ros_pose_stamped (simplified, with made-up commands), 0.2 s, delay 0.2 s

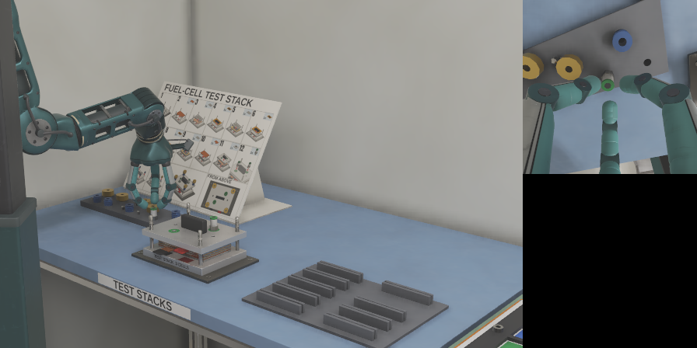R 371 -254 53, 0 0 -100, -100 0 0, 25, tips 0 -20 153, 18 10 152, -18 10 152. Base. Camera -1459 -525 641, 96 1 -27, 1 -100 0
pose: {position: {x: 0.3707, y: -0.2539, z: 0.0531}, orientation: {x: 0.708, y: -0.707, z: -0.001, w: 0.001}}
gripper: {position: 0.0250}
thumb: {thumb_x: 0.0000, thumb_y: -0.0204, thumb_z: 0.1525}
index: {index_x: 0.0182, index_y: 0.0105, index_z: 0.1524}
middle: {middle_x: -0.0181, middle_y: 0.0105, middle_z: 0.1524}
base: {forward: 0.0000, left: 0.0000, turn_left: 0.000}

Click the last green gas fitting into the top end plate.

pose: {position: {x: 0.3726, y: -0.2540, z: 0.0334}, orientation: {x: 0.708, y: -0.707, z: -0.001, w: 0.001}}
gripper: {position: 0.0242}
thumb: {thumb_x: 0.0000, thumb_y: -0.0206, thumb_z: 0.1523}
index: {index_x: 0.0175, index_y: 0.0107, index_z: 0.1524}
middle: {middle_x: -0.0175, middle_y: 0.0107, middle_z: 0.1524}
base: {forward: 0.0003, left: 0.0000, turn_left: 0.000}
